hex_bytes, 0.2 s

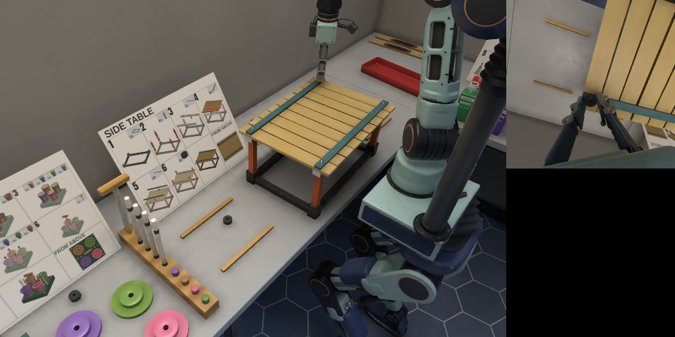R 225 650 1196, 0 100 -1, -15 0 -99, 26. Base. Camera 880, 0 67 74, 100 0 0

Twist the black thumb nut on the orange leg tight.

800800800800800800BB1800800800
